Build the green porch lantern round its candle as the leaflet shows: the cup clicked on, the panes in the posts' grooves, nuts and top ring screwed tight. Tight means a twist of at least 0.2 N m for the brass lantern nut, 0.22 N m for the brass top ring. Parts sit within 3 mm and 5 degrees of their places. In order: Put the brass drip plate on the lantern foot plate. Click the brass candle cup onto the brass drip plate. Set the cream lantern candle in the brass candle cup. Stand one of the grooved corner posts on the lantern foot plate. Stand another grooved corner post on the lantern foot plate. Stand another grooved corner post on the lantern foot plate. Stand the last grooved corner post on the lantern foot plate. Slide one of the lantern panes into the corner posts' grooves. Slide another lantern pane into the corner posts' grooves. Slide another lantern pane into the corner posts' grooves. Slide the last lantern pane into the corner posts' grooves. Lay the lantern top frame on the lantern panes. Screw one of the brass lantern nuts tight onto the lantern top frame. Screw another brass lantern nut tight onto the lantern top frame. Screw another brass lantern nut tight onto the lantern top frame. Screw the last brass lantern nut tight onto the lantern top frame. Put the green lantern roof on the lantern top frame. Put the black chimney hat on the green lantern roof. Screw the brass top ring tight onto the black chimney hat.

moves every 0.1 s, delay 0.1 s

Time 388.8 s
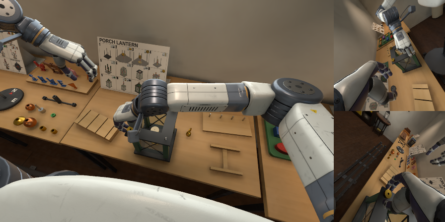C555 R466618311501600501402501521030t514525624i524570625m506570625r491540561l478539557e572570304 L426587346500600500400500499044t515483624i524423625m506424625r490460566l479461559e365550278 E514555

R499499500499456501500l500500502
R499500500499454501500r500500502l500500502
R499500500499450500500r499500502e468504503
R499500500500447500500t500506500i500496500m500495500r499500503
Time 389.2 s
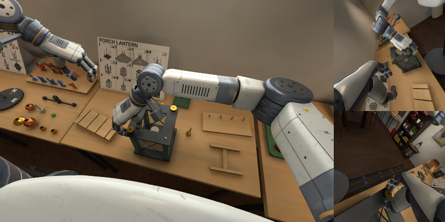C555 R466618312501600500409501458031t515524625i524570625m506570625r491540564l478539559e567570305 L426587346500600500400500499044t515483624i524423625m506424625r490460566l479461559e365550278 E514555

R499499500500445500500
R499500499500460500500t500506500i500496500m500495500e463494501
R500500500500501500500t500502499i499500500m500499500
R501501500500537499500t500507498i500498500m500498499r500500499l501500499
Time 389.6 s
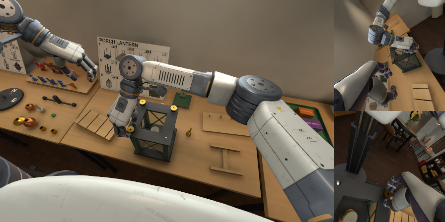C555 R466618311500600500449500414022t515528625i524566625m506565625r490540566l478539560e551570305 L426587346500600500400500499044t515483624i524423625m506424625r490460566l479461559e366550278 E514555

R503500500500553500500t501513496i499496499m500496498r500500497l501500497
R502499499500554501500t502517495i499493498m500493497e542490499
R500499499501549501500i499493498r500500497
R499499499500545501500i499491498m500492497r500500497l501500497
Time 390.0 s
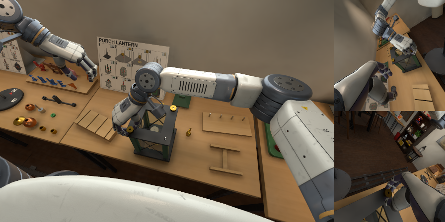C555 R466618312501600500403501475017t514532623i524566625m506564625r490540563l479539557e568566305 L426587346500600500400500499044t515483624i524423625m506424625r490460566l479461559e365550278 E514555

R499499499500543501500t503513496i499492498e515504496
R499499499500543501500r500500497e505534491
R499499500501546500500t503512496i499494498m500494498r500501497l500500498e496546489
R499500500501550500500t503511497i499495498m500495498l500500498
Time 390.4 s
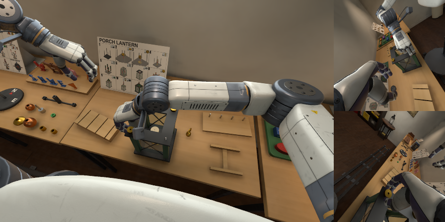C555 R466618311501600499407501536017t514532624i524565625m506563624r490540560l479539554e571575302 L426587346500600500400500499044t515483624i524423625m506424625r490460566l479461559e365550278 E514555

R498499500501555500500t503510497r500501497l500501498
R498499500501557500500m500496499r500501498e463513500
R499499501501557500500t502508498i499496499m500497499e455507501
R499499501501557499500t501503500i500499500m500499500r500500501
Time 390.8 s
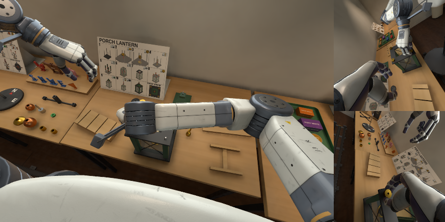C555 R466618311499600499459500591018t514531624i524564625m506563625r490541557l479540552e559582302 L426587346500600500400500499044t515483624i524423625m506424625r490460566l479461559e365550278 E514555

R499499501501550499500t500499500i500502500m500501500l500499501e452505497
R498500500501512499500t501498500i500504500m500504500
R499500501501471499500t502497500i500505500m500505500e525484507
R502500501500448499500i500502501
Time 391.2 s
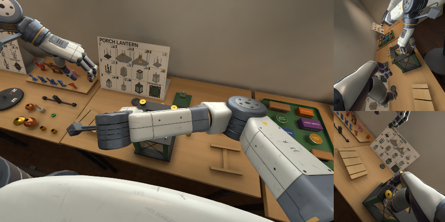C555 R466618312500600500488500599023t513527624i524567625m506565625r490541558l478539553e549583301 L426587346500600500400500499044t515483624i524423625m506424625r490460566l479461559e366550279 E514555

R503500500499444500500
R501500500499444500500i500499500
R499499500500445500500t500499500i500500499m500501500r500500502l500500502e532482501
R499499500500448501500t500498500i500501500r500500503l501499502
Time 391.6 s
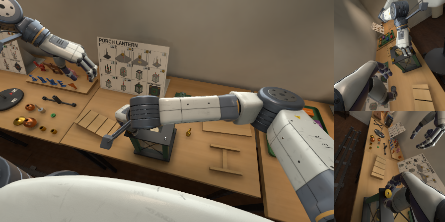C555 R466618311501600500416501555026t514526624i524568625m506568625r490540559l478539553e569574303 L426587346500600500400500499044t515483624i524423625m506424625r490460566l479461559e365550278 E514555

R500499500500452501500m500502500r500500504l500501504e512470505
R501499501499455501500t501498500r500500504l500500503e501467507
R500499502499456501500i500501500r500501503l500500503
R499500501499457501500m500500501r500500502l500500502
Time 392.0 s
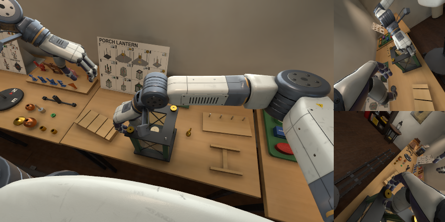C555 R466618312501600500400501492030t515524624i524569625m506570625r490541564l478539558e571564305 L426587346500600500400500499044t515483624i524423625m506424625r490460566l479461559e365550278 E514555

R499500500500454500500r500500502
R499500500500450500500l500500501
R499500499499460501500
R499500499499480501500
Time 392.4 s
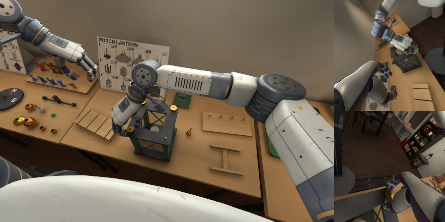C555 R466618311500600500424500435031t515524624i524570625m506570626r490541566l478539559e560570305 L426587346500600500400500499044t515483624i524423625m506424625r490460566l479461559e365550278 E514555

R501500500500495500500
hold
hold
hold
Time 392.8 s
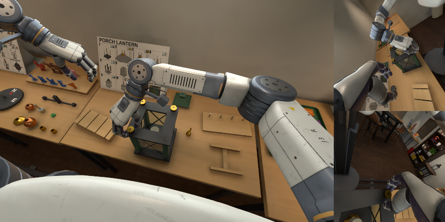C555 R466618311500600500427500431031t515524624i524570625m506570626r490541566l478539559e558570306 L426587346500600500400500499044t515483624i524423625m506424625r490460566l479461559e365550278 E514555

R499500500500496499500t500501500i500499500m500498500
R499500500500477499500t500504500i500495500m500494500e477495501
R500500500500464500500
R499500500500491500500t500504500i500495500
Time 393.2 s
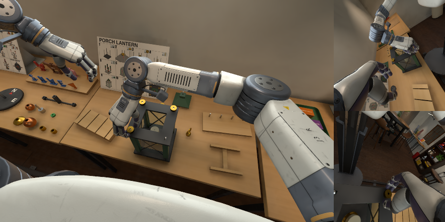C555 R466618312500600500442500418025t515526624i524567625m506566626r490541566l478539559e555569306 L426587346500600500400500499044t515483624i524423625m506424625r490460566l479461559e365551278 E514555

R499501500500529500500t500504500e528500500
R502500501500551500500m500497499l501500500
R503499500500554501500t501509498i499496499m500495498r500500498l501501498
R501499499500550501500t502513496i498493498m499492497r500500497
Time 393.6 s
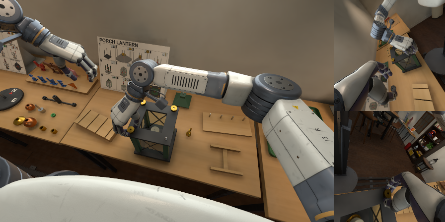C555 R466618312501600500411501454020t515530624i524565626m507564626r490541565l479539559e564568305 L426587346500600500400500499044t515483624i524423625m506424625r490460566l479461559e365550278 E514555

R499499500500546501500t501510497i499494498m499492497l501500497
R499499500500543501500t501506498i499496498r500500497l500500498e516490499
R500499500500542501500m500495498r500500497l500500498e510516495
R500499500500543501500i499498499l500500498e501532493
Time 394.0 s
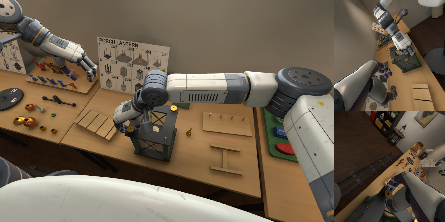C555 R466618312501600500400501507018t515529624i524563625m506563625r490541562l479539556e572563305 L426587346500600500400500499044t515483624i524423625m506424625r490460566l479461559e365550278 E514555

R500499500500547500500t500509498i500497500m500495498r500500497l501501498
R500500500501551500500t500511497i499495499m500493497l500501498
R499500500501554500500r500501497l500501498
R499500501500556500500t501512497i499493498m500491497l500500498
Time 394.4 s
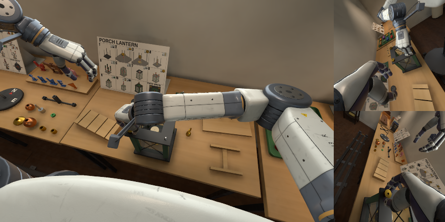C555 R466618311500600500428500569018t515530624i524563625m506563625r491541559l479540553e569574303 L426587346500600500400500499044t515483624i524423625m506424625r490460566l479461559e365550278 E514555

R499499501500556499500t501506499i500497500m500496499r500500499l500500499
R500499501500557499500t501500500i500501500m500501500r500499501l500500501
R500500500501533499500t501499500i500504500m500503500
R500500500501490499500t501497500i500506500m500505500
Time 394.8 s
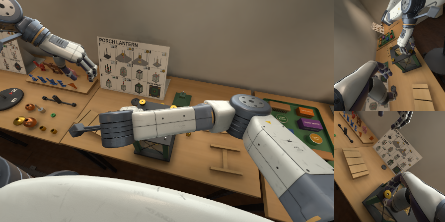C555 R466618312499600500496500600020t514528624i524563625m506564626r491540558l479541553e551582302 L426587346500600500400500499044t515483624i524423625m506424625r490460566l479461559e365550278 E514555

R501501500500457499500m500504500e538484507
R502500500500445499500
R502500500500444500500
R500500500499444500500i500501500m500502500r500500502l500500502
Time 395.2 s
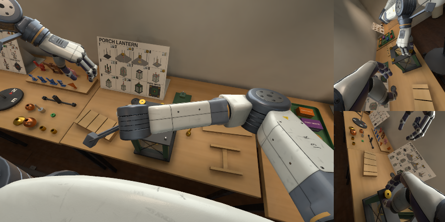C555 R466618311501600501444500583028t515525624i524568625m506568626r491540559l478541553e560578303 L426587346500600500400500499044t515483624i524423625m506424625r490460566l479461559e365550278 E514555

R499500500499446500500t500499500r500499503l500499504e528473503
R499499500499450501500i500501500r499501504
R500499501499455501500t500499500r499500504l501498503
R500500501499456501500r500501503l501499502
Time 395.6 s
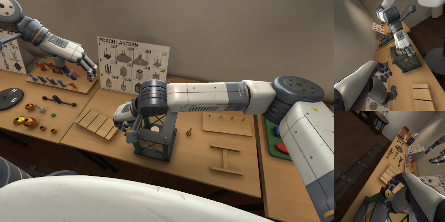C555 R466618311502600500401501517030t515525624i524569625m506570626r490540563l478539557e572568304 L426587346500600500400500499044t515483624i524423625m506424625r490460566l479461559e365550278 E514555

R500499501499456501500r500500502l500500502
R499499500499455501500r500500502
R499500500499451501500l500500501e472506502
R499500500500447500500t500505500i500496500m500494500
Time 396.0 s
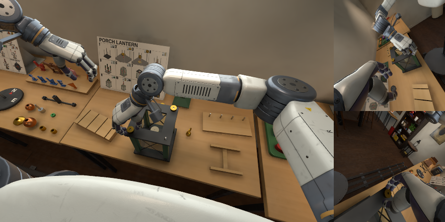C555 R466618312501600500411501454030t515524624i524569625m506570626r490540566l478539559e564570305 L426587346500600500400500499044t515483624i524423625m506424625r490460566l479461559e365550278 E514555

R499499500500445500500
R499500499500454500500i500496500e457495501
R500500500500492500500t500501500i499500500m500499499
R501500501500532499500t500506498i499498499m500497498r500500499l500500499
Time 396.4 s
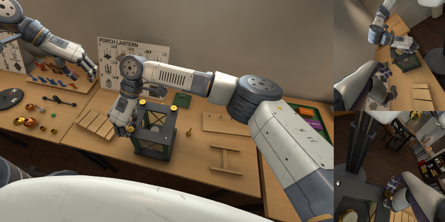C555 R466618311500600500451500413022t515528624i524565625m506564626r490540566l479539560e551569305 L426587346500600500400500499044t515483624i524423625m506424625r490460566l479461559e366550278 E514555

R502500500500552500500t501513496i499495498m500495497r500500497l501500497e547499499
R502500500501554500500t502515495i499493498m500493497
R500500499501549501500r500500497l501501497
R499500499500545501500t503512497i499492498m499493498r500500497l501501497
